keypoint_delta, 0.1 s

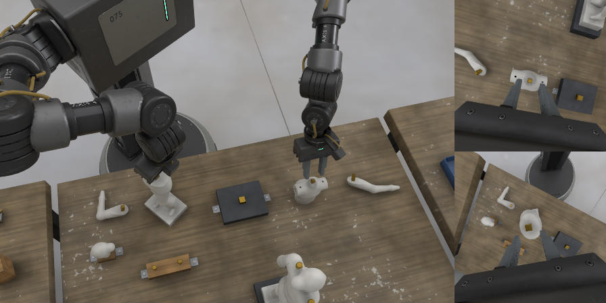R -150 858 396, -17 98 12, 60 1 80, 40. L 263 993 455, 10 93 -36, -96 0 -26, 34. Base. Camera 1149, 2 89 46, 100 -2 0

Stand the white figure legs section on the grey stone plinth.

R494510500500500503503500501 L501500501500501499500501499 B500500500
